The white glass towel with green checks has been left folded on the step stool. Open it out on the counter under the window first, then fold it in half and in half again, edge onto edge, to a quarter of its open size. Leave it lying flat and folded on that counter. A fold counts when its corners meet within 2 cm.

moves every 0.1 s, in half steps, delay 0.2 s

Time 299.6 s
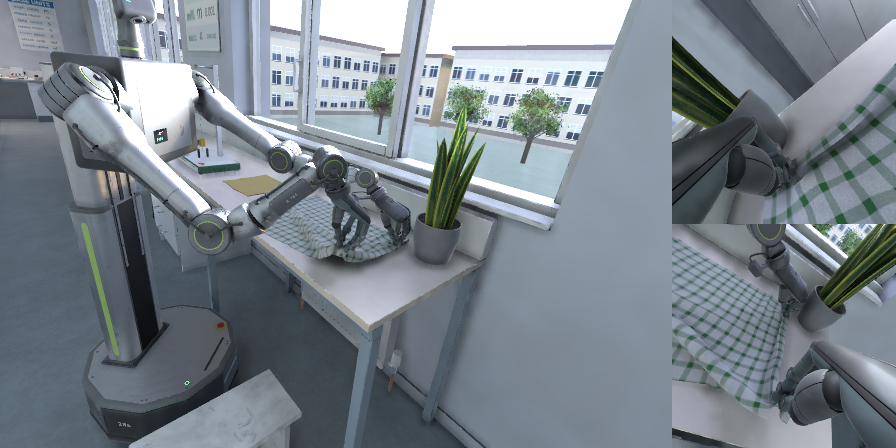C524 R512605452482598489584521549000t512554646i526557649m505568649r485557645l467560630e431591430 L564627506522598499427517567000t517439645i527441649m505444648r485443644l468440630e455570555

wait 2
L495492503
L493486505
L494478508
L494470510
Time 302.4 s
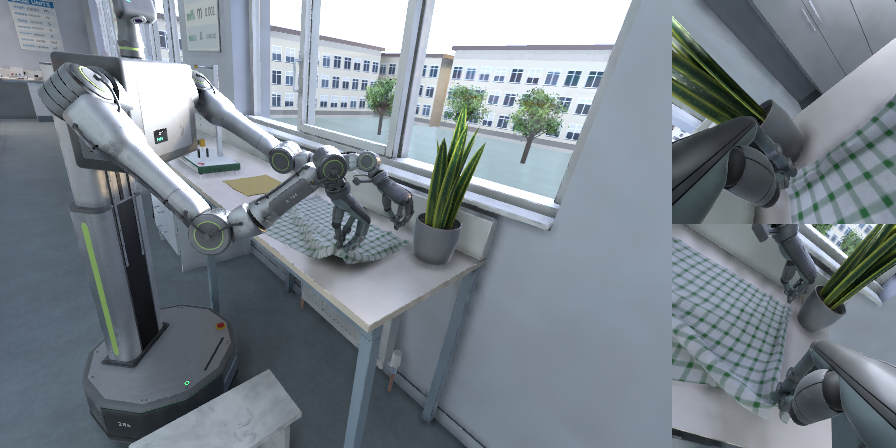C524 R512605452482598489584521549000t512554646i526557649m505568649r485557645l467560630e431591430 L564613511522598499427517567000t516444642i528442649m503444647r485439644l468436630e455571559

L495512519509502505500t500527502i499477502m498475502r499480502l500483501
L493522528514504509500t501526502i500476501r499480500l500481501
L490530531515504510500t502517501i500482498m499484500r500488500l499483500
L493534528515504510500t502507501i498491498m500491499r501495499l501490499
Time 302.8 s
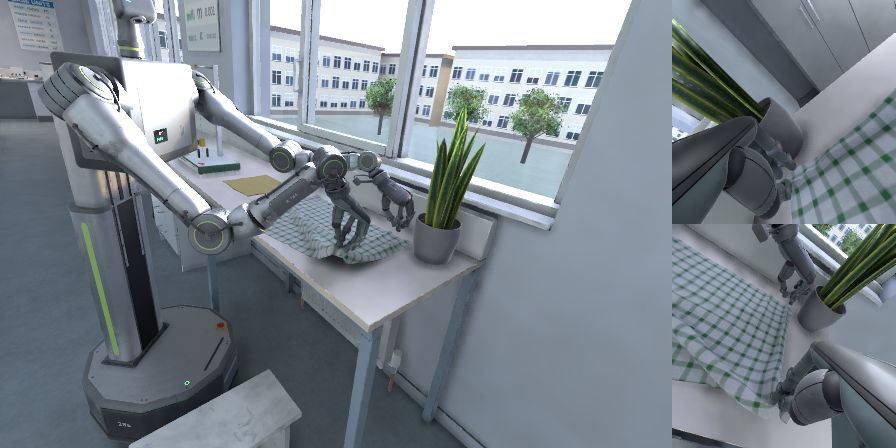C524 R512605452482598489584521549000t512554646i526557649m505568649r485557645l467560630e431591430 L564614512520598501428514568018t513463645i529428652m500426652r484428646l467427631e456570559

L493532520510502506500t502501501i497494498m501495499r501494499l501493499
L495530512507502504500i497499499m501498499l501497499
L493526505t501499501m501501498
L493524502t501499501i499502499m501502498
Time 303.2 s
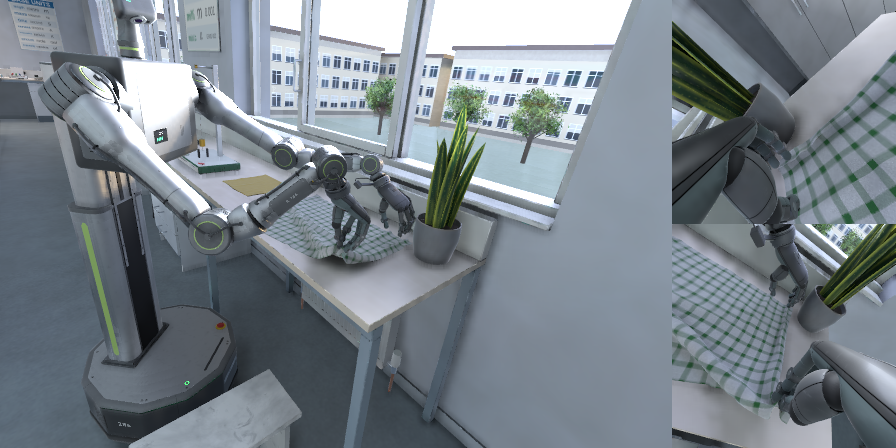C524 R512605452482598489584521549000t512554646i526557649m505568649r485557645l467560630e431591430 L563620517515599509429504570053t515480646i527410651m500409652r485415645l467410630e458567559

L494518501t501499501
L494514501m501501499
L494506501m502501499
hold
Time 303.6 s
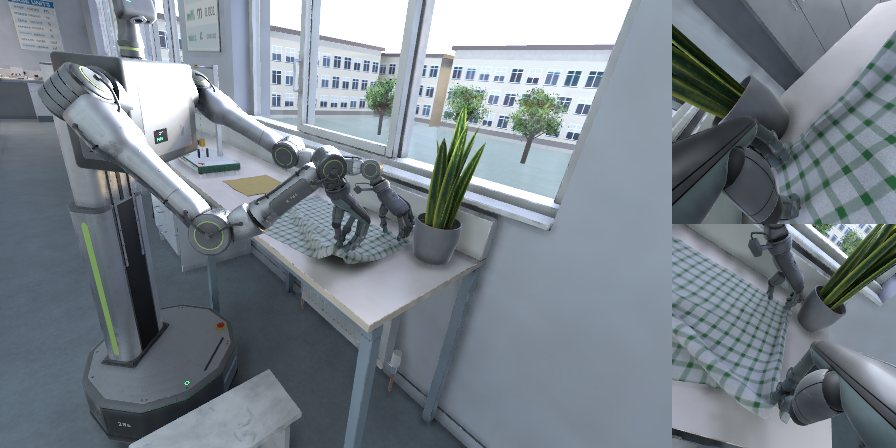C524 R512605452482598489584521549000t512554646i526557649m505568649r485557645l467560630e431591430 L563625518514598510429502570050t517478647i526411650m502410650r485411645l467408630e458566558

L493498502t501499500i500500499m502501499
Lm502500500
Lm501500500
hold
hold
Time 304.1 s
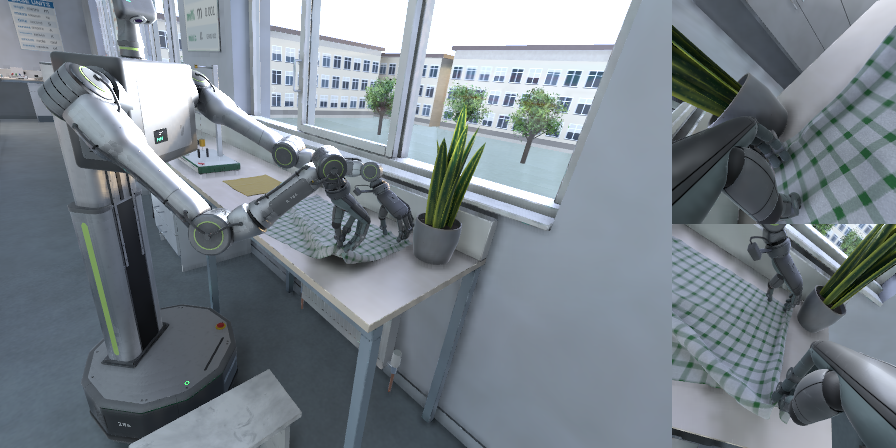C524 R512605452482598489584521549000t512554646i526557649m505568649r485557645l467560630e431591430 L563626518514598510429503570049t517477648i525411649m505411649r485411644l467408630e458566558

hold
L493496502
hold
hold
L493496502
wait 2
L493498502
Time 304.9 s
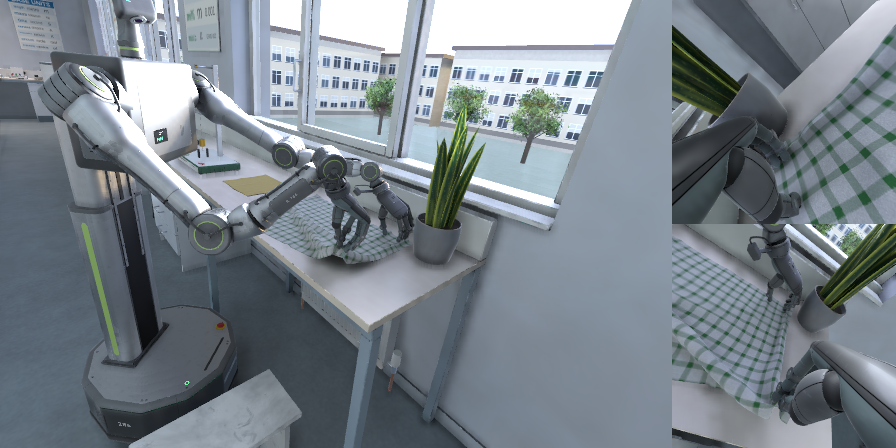C524 R512605452482598489584521549000t512554646i526557649m505568649r485557645l467560630e431591430 L563626518514598510429503570049t518477648i525411649m505411649r485411645l467408630e458566558

L493500502
hold
hold
hold
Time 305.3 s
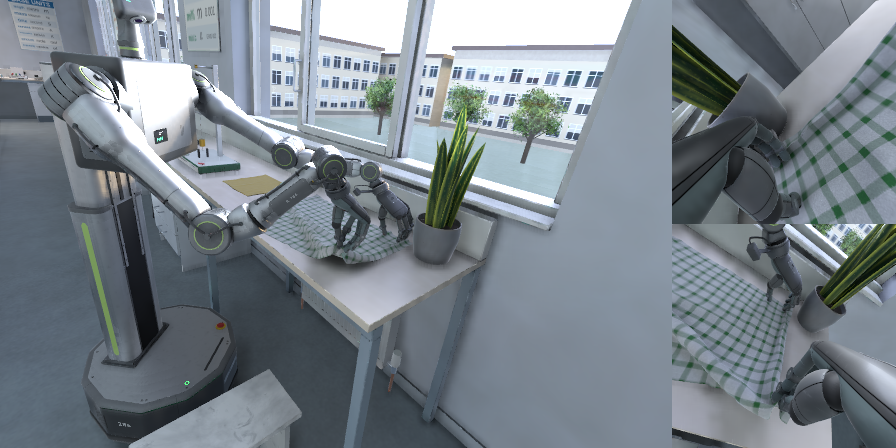C524 R512605452482598489584521549000t512554646i526557649m505568649r485557645l467560630e431591430 L563627518514598510429503570049t518477648i525411649m505411649r485411644l467408630e458566558

L494500501
hold
L494500501
hold
hold
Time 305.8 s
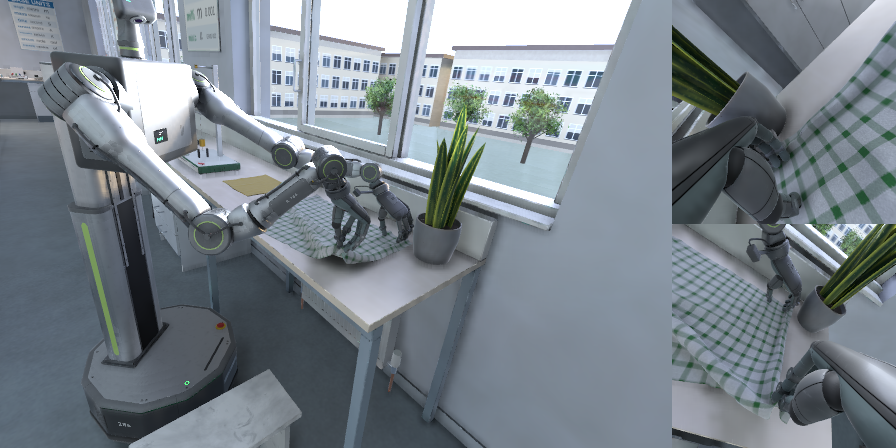C524 R512605452482598489584521549000t512554646i526557649m505568649r485557645l467560630e431591430 L563627518514598510429503570049t518477648i525411649m505411649r485411644l467408630e458566558

hold
L493498502
L493500502
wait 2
Lt500499500i500501500m500501500r500502500l500502500
Lt501496500i500504500m500505500r500505500l500505500
Ll500505500
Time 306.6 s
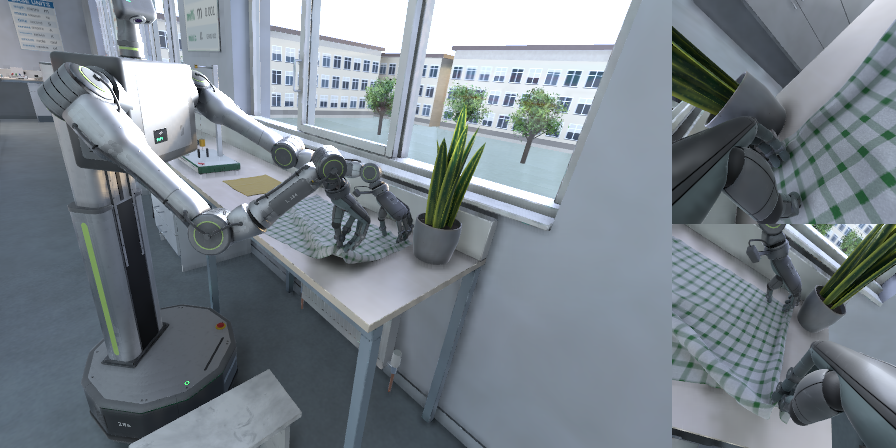C524 R511605452482598489584521549000t512554646i526557649m505568649r485557645l467560630e431591430 L563628518514598511429503570048t517477648i525411649m505411649r485411645l467408630e458566558

Li500504500m500505500r500505500l500505500
Lt500496500i500504500m500505500r500505500l500505500
Li500504500m500505500r500505500l500505500
Lt500496500i500504500m500505500r500505500l500505500
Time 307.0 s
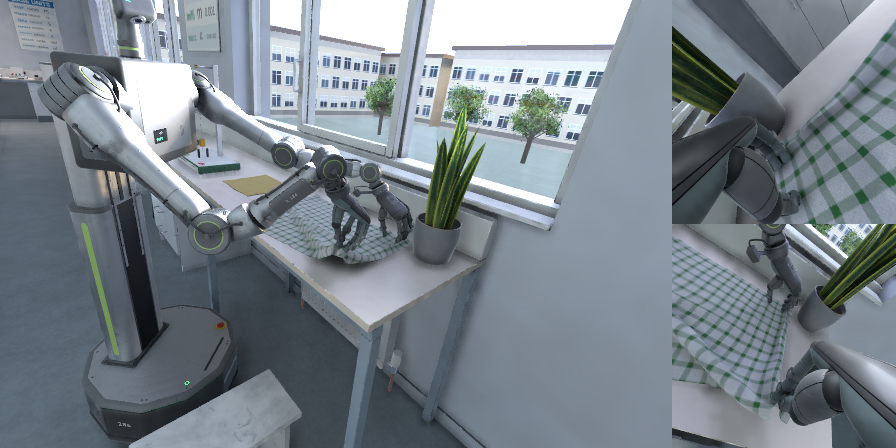C524 R511605452482598489584521549000t512554646i526557649m505568649r485557645l467560630e431591430 L563628518514598511429502570041t518475648i525415649m505417649r485417644l467414630e458566558

Lt501496500i500504500m500505500r500505500l500505500
Lt501496500i500504500m500505500r500505500l500505500
Lt500496500i500505500m500505500r500505500l500505500
Lt500495500i500505500m500505500r500505500l500505500
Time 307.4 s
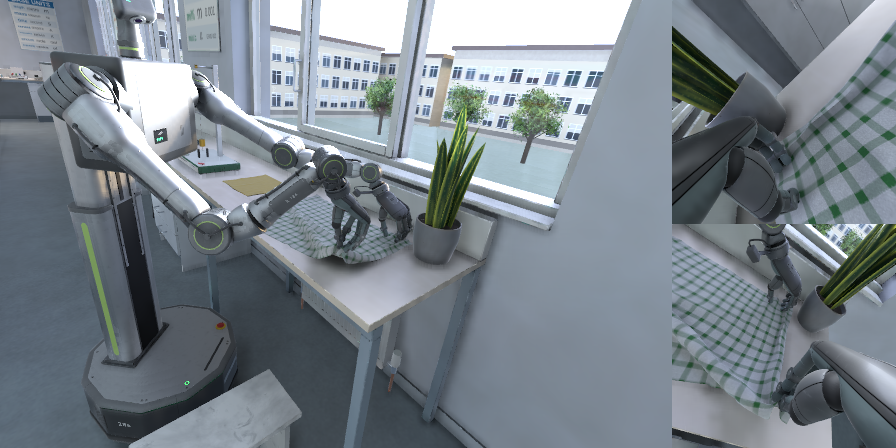C524 R512605452482598489584521549000t512554646i526557649m505568649r485557645l467560630e431591430 L563628518514598510429503570033t517471648i525419649m505423649r485423645l467421630e458566558

Lt500495500i500505500m500505500r500505500l500505500
Lt500495500i500505500m500505500r500505500l500505500
Lt500495500i500505500m500505500r500505500l500505500
Lt500495500i500506500m500505500r500505500l500505500
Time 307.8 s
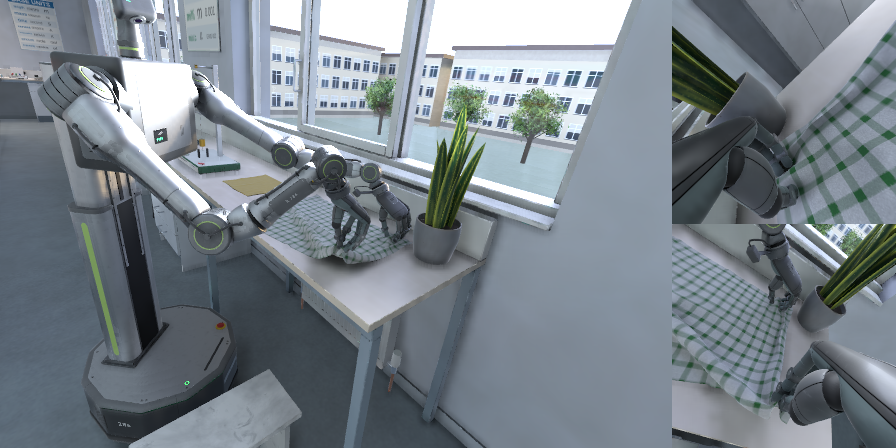C524 R512605452482598489584521549000t512554646i526557649m505568649r485557645l467560630e431591430 L563627518514598510429503570022t518466648i525424649m505429649r485429645l467427630e458566558

Lt500495500i500506500m500505500r500505500l500505500
Lt500495500i500506500m500505500r500505500l500505500
Lt500494500i500506500m500506500r500505500l500505500
Lt500493499i500507499m500507499r500505500l500505500
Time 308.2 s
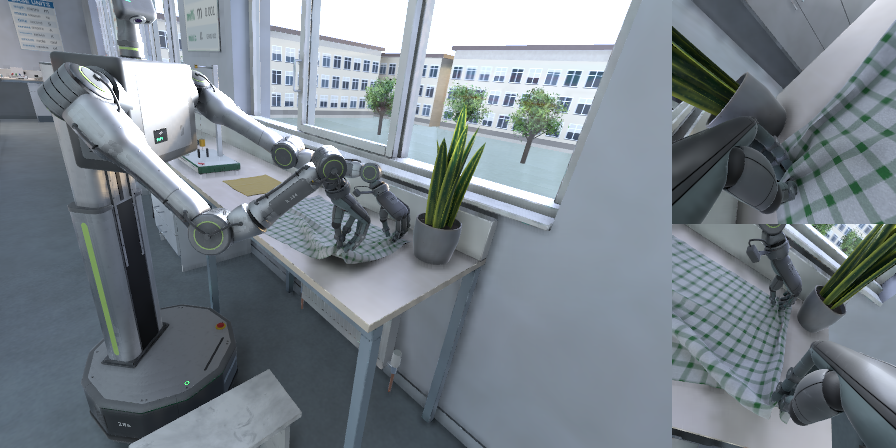C524 R511605452482598489584521549000t512554646i526557649m505568649r485557645l467560630e431591430 L563627518514598510429503570012t518462648i525430650m505434650r485436645l467433630e458566558

Lt500497499i500508499m500508499r500505500l501505500
hold
Lt502481494i499511496m501505497
Lt504465487i498518492m501507495
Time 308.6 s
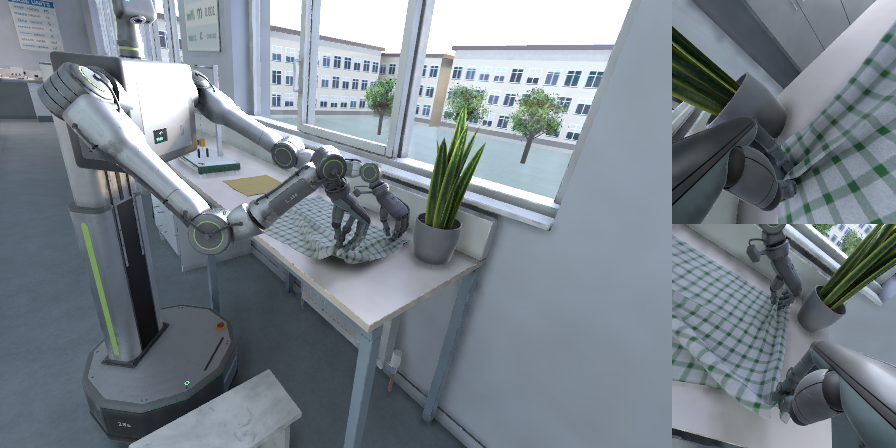C524 R511605452482598489584521549000t512554646i526557649m505568649r485557645l467560630e431591430 L563627518514598510429503570007t517461649i526434651m504440650r485442645l467439630e458566558

Lt506454479i497524488m501510493
Lt506461481i498520490m501510494
hold
Lt506463481m502512494
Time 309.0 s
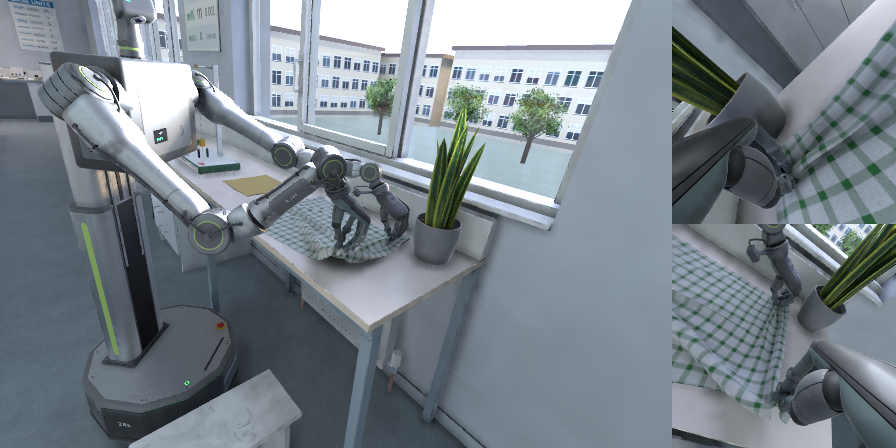C524 R511605452482598489584521549000t512554646i526557649m505568649r485557645l467560630e431591430 L563627518514598510429503570000t517453647i527438649m504441649r485443645l468441630e458566558

Lt506463481i497521490
hold
hold
hold
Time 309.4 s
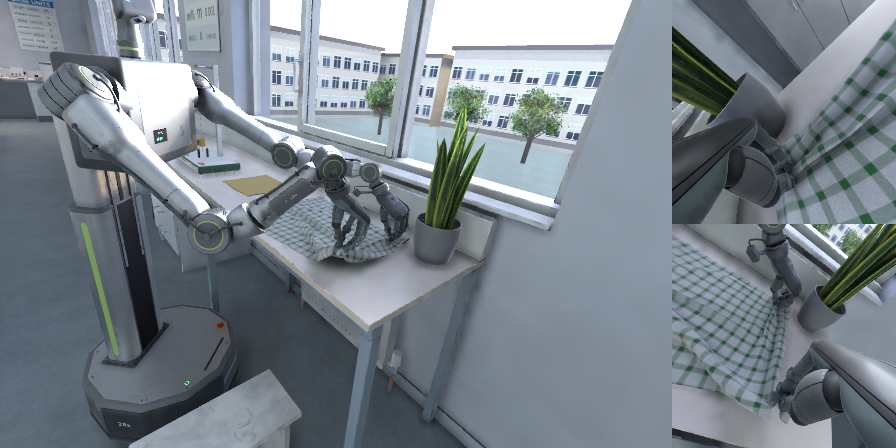C524 R511605452482598489584521549000t512554646i526557649m505568649r485557645l467560630e431591430 L563627518514598510429503570000t518453647i527438649m508440650r485443645l468441630e458566558

R497498500504500501500 L493498502
R498496499509502505500 L495492503
R498496496519504511500 L495480503
R499494492527508515500 L497466503
R498494490533510517500 L497456503
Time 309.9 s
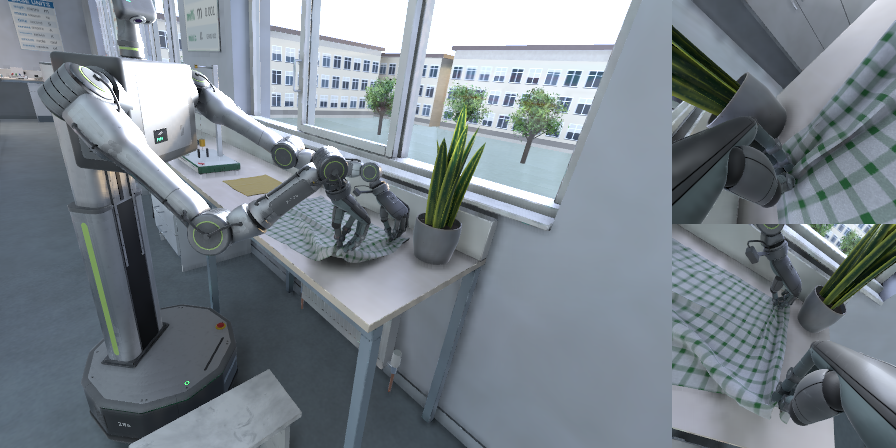C524 R511605452480598493584521550000t512554646i526557649m505568649r485557645l467560630e431591429 L563627518514598510429503570000t518453647i527438649m508440650r485443645l468441630e458566558

R496494489536510519500 L497452503
R496496489537510521500 L499452504
R496496489537512521500 L501454506
R498496490539512519500 L502456507
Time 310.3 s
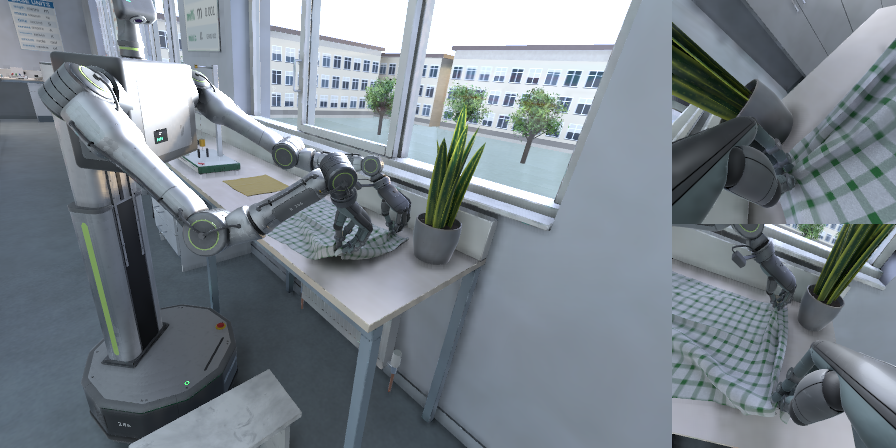C524 R511604451469594513584521549000t512554646i526557648m505568649r485557645l467560630e432587421 L563620518514598510429503570000t518453647i527438649m508440650r485443645l468441630e458566559

R495496491539512519500 L502456507
R496498489539512519500 L502454507
R495498491537512521500 L503454505
R495498491537512521500 L503456505
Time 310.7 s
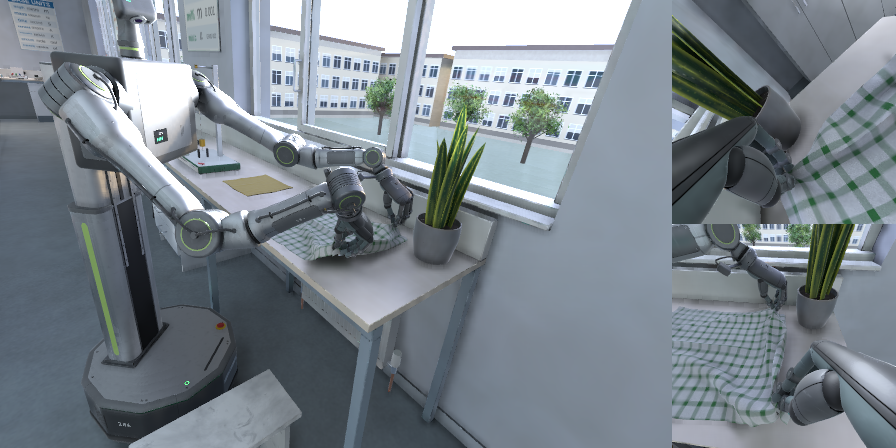C524 R510604451459584536585520549000t512553646i526556648m505568649r485557645l467560630e432584413 L564613519514598510429503570000t518453647i527438649m508440650r485443645l468441630e459565560

R494498492537512521500 L501458506
R495500491539514519500 L502456507
R494500492539514519500 L502454507
R494500492536512519500 L502456507
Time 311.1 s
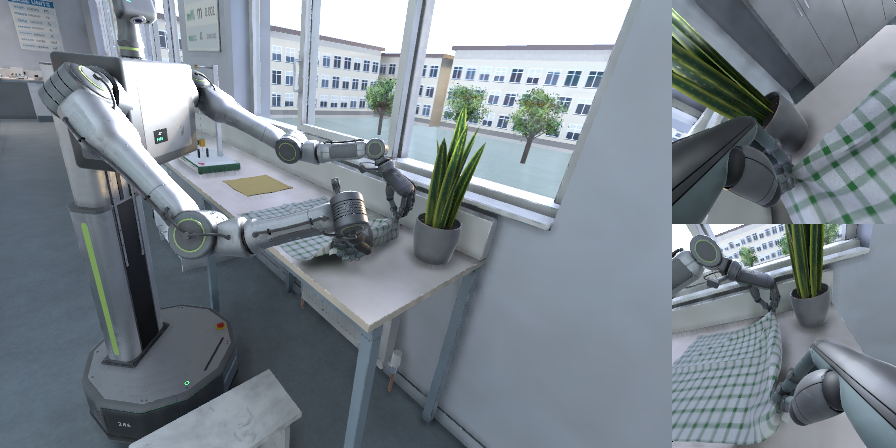C524 R510603450453568556586521547000t512553646i526555648m505568649r485557645l467560630e431582408 L565605520514598510429503570000t518453647i527438649m508440650r485443645l468441630e461561561

R492500494533510517500 L501462506
R494500495525508513500 L501470506
R494498498518506510500 L499476504
R497496500510504506500
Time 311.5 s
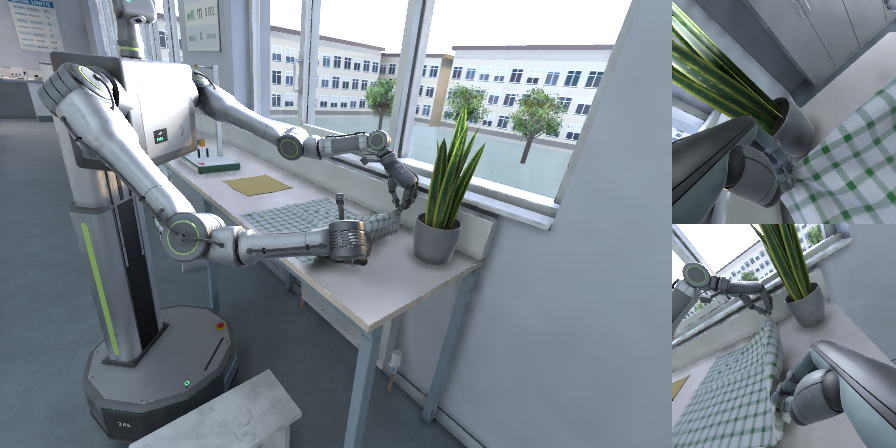C524 R509603449450548573587520546000t512553646i526555648m505568649r485557645l467560630e429583405 L566599520514598511429503570000t518453647i527438649m508440650r485443645l468441630e462558561

hold
R497498503
hold
hold
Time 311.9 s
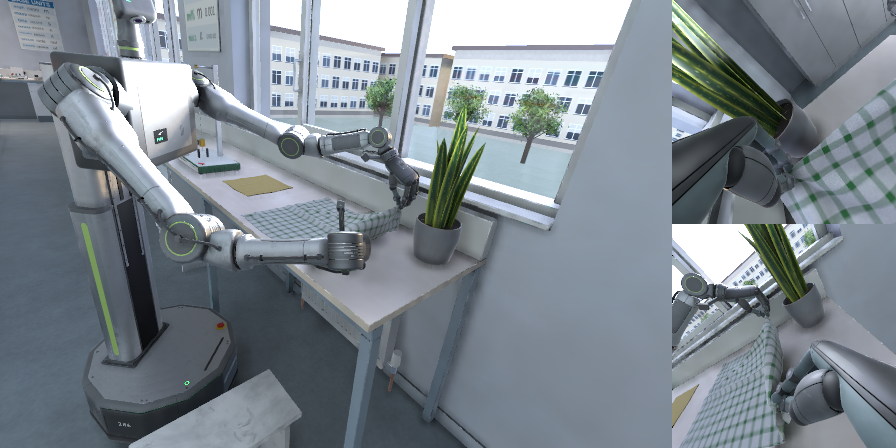C524 R509602448451541577587521545000t512553646i526555648m505568649r485557645l467560630e429583405 L566596521514598510429503570000t518453647i527438649m508440650r485443645l468441630e463557561

hold
hold
R495496503 L497498503
hold
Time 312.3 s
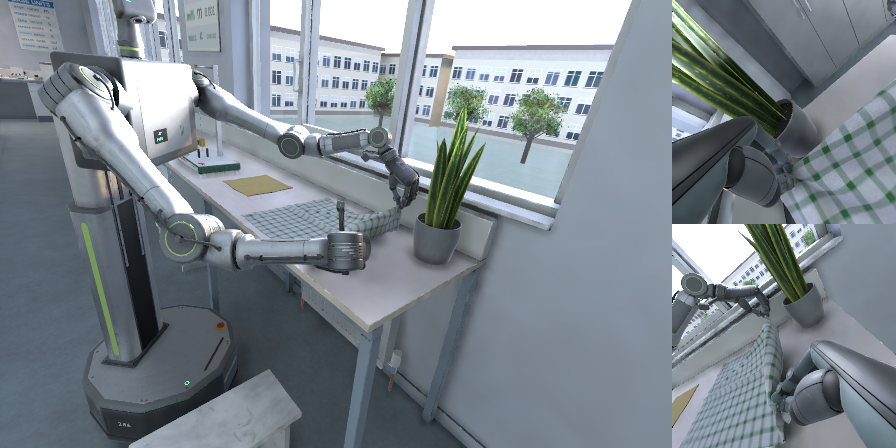C524 R509602448451541577587521545000t512553646i526555648m505568649r485557645l467560630e429583405 L567596521514598510429503570000t518453647i527438649m508440650r485443645l468441630e463557561

hold
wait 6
R496498505502500504500
R495498506507500511500
R492500506512500520500
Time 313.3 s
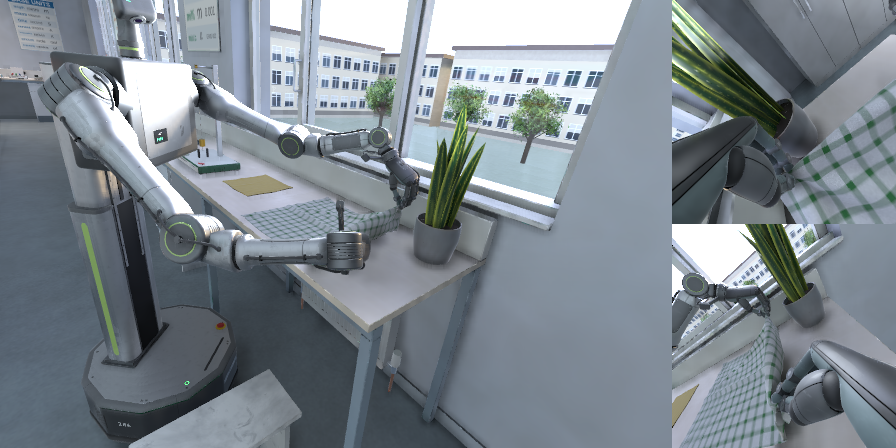C524 R508602449450541577587521545000t512553646i526555648m505568649r485557645l467560630e428583405 L567597521514598510429503570000t518453647i527438649m508440650r485443645l468441630e463556561

R491502508517502530500
R488504511520502535500
R487506513523502538500
R485506511523502538500
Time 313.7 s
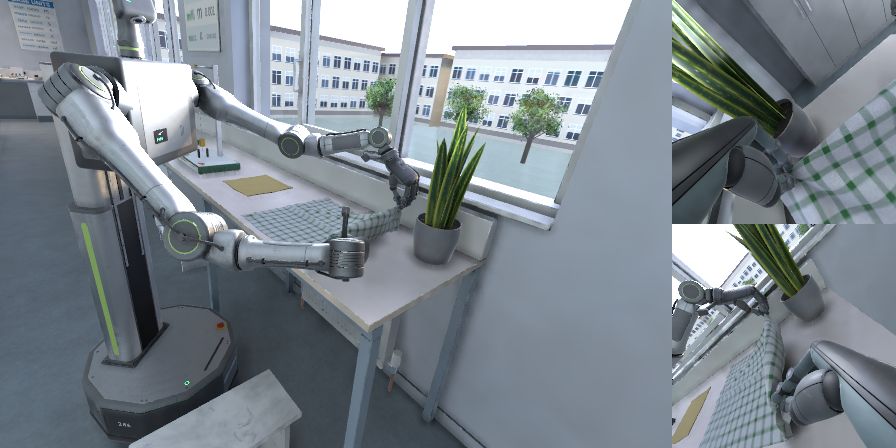C524 R507602450446528579584529547000t511553646i526555648m505568649r485557645l467560630e430582406 L567597521514598510429503570000t518453647i527438649m508440650r485443645l468441630e463556561

R485504511522502536500
R487502510517500530500i497481490
R491500508512500520500
R493498505
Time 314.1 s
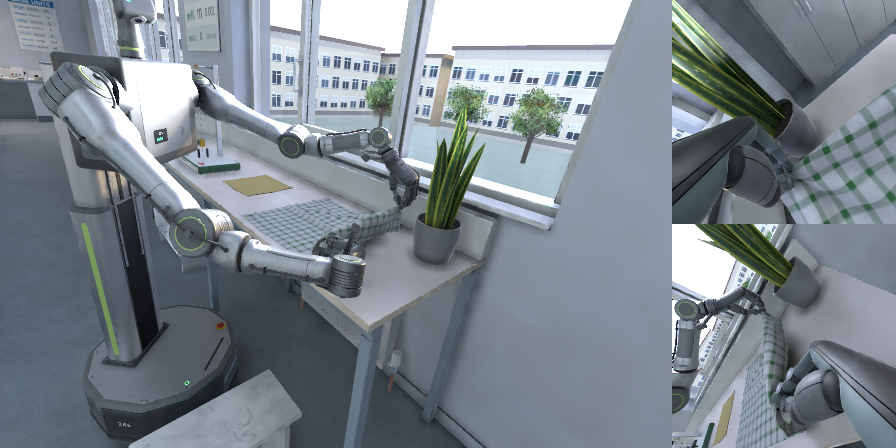C524 R505603451443504582576540550000t511553646i526555648m505568649r485557645l467560630e432581408 L567597521514598510429503570000t518453647i527438649m508440650r485443645l468441630e463556561

R495496503502500504500
R495496503499500502500
hold
hold
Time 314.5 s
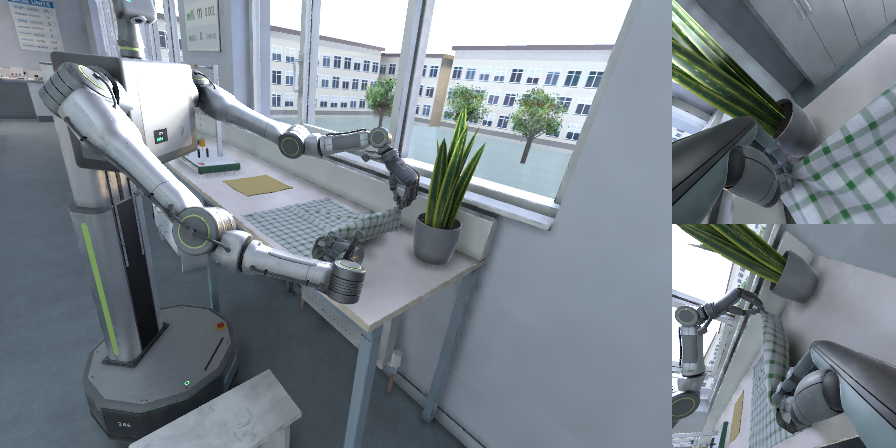C524 R505603452443497582573543552000t511553646i525555648m505568649r485557645l467560630e433581409 L567597521514598510429503570000t518453647i527438649m508440650r485443645l468441630e463556561

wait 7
R497496500495498496500 L496498502
R500498497492496491500 L497500500
R504496495484494482500
R507498495478490476500 L498502499
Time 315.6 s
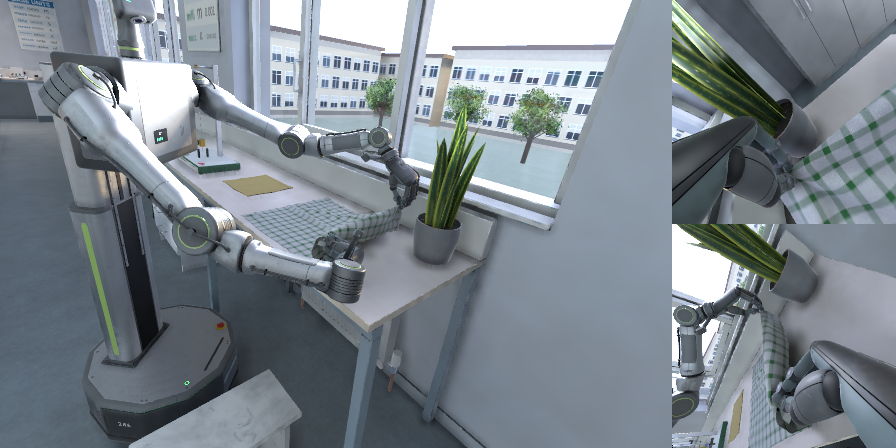C524 R505603452443498582573544552000t511553646i525555648m505568649r485557645l467560630e433581409 L567597521514598510429503570000t518453647i527438649m508440650r485443645l468441630e463556561

R507496495473488473500 L498502499
R507498495472488471500 L497502497
R507500495472488468500 L497502497
R507498495472488468500 L497502497
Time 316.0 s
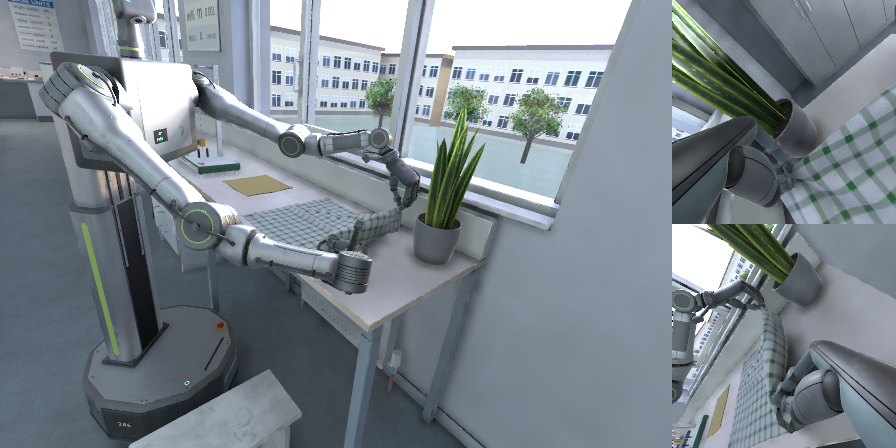C524 R506604450440515578576540551000t511553646i525556648m505568649r485557645l467560630e436577409 L567597520514598510429503570000t518453647i527438649m508440650r485443645l468441630e463555561

R507498495472488468500 L498502499
R507498495472488468500 L498502499
R507500495472488468500 L498502499
R505500497470486470500 L496504499
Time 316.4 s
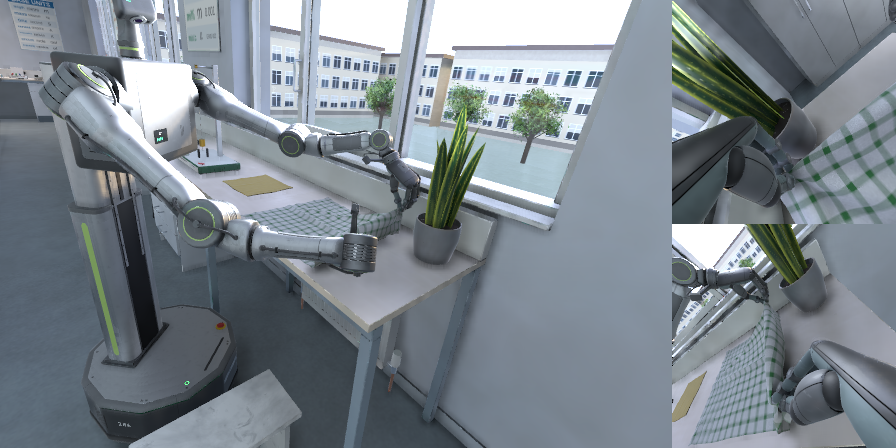C524 R508606449439539569579534551000t511554646i525556648m505569650r485557645l467560630e436576409 L568598519514598510429502570000t518453647i527438649m508440650r485443645l468441630e463554560

R504502495470486470500 L496504499
R504500495472486468500 L496504499
R503502497472488468500 L497504500
R503504500473488470500 L496504502
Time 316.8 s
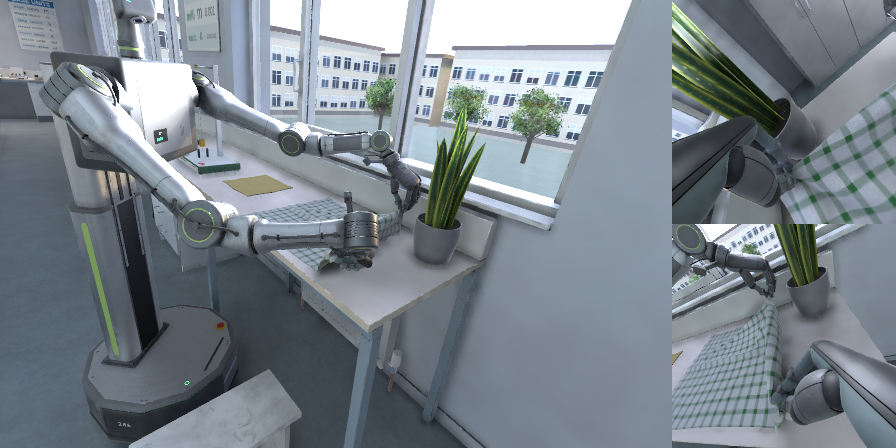C524 R510607447444561555581528552000t511555646i525556648m505569650r485557645l467560630e436577410 L568600519514598510429502570000t518453647i527438649m508440650r485443645l468441630e464554559

R495512506472488471500 L488510508
R490518512472488471500 L482514516
R483524520472488468500 L474522525
R478526526472488468500 L472522531
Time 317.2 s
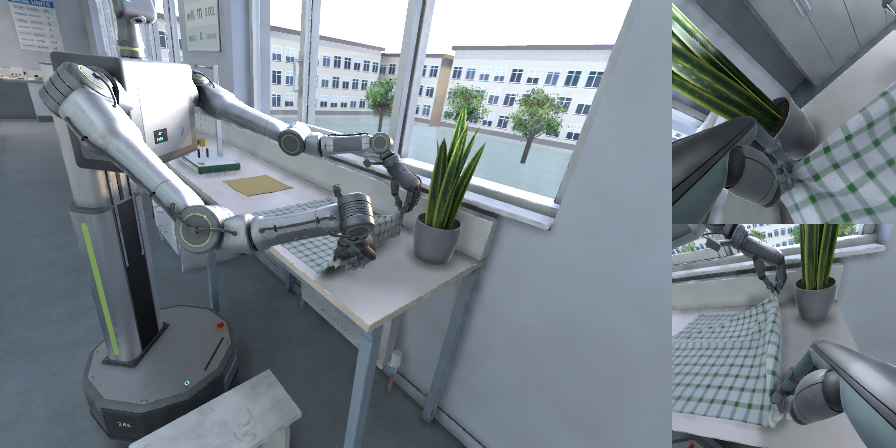C524 R511609445454579540582521554000t511555646i525556648m505569650r485557645l467560630e434580411 L568601518514598510429503570000t518453647i527438649m508440650r485443645l468441630e464554559

R477528528475488471500 L469528534499500502500
R477528528478490474500 L468534536496502505500
R477526525481492476500 L466540537495504509500
R475526526484494479500 L465544539494504510500
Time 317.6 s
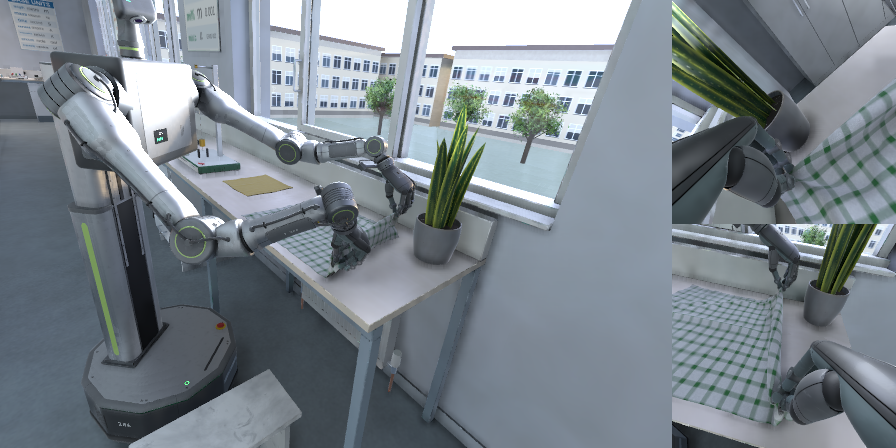C524 R509615448468592522581515556000t511555645i525556648m505569650r485557645l467560630e427590415 L564605523514598510429503570000t518453647i527438649m508440650r485443645l468441630e460564563

R477524525485494480500 L465546539494504510500
R477524525487494478500 L462548539494504510500
R478522523488496480500 L464544537495502509500
R476520522490496481500 L465542536498502506500
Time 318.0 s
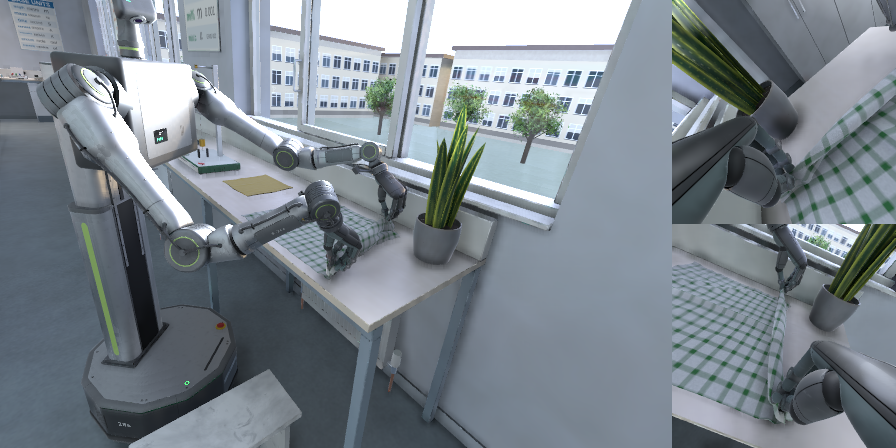C524 R506620452481597511581509558000t511555645i525556648m505569650r485557645l467560630e420599421 L558613529509599507430501572000t518453647i527438649m508440650r485443645l468441630e457571569

R481518520491496482500 L467542533
R482516519490496484500 L469540531
R484514516492498485500 L474532525
R488510511493498489500 L480522517
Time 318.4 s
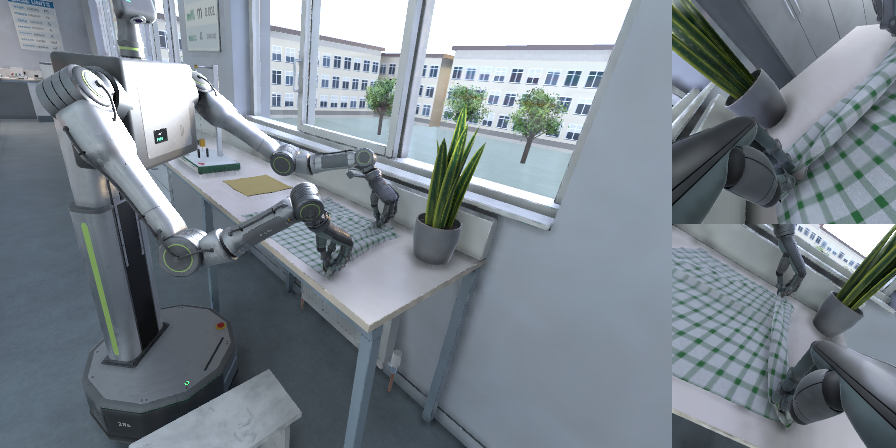C524 R503624455493600504580503560000t511555645i525556648m505569650r485557645l467560630e413606426 L552621535505600505431500573000t518453647i527438649m508440650r485443645l468441630e453579574

L488514511
R496502502
hold
hold
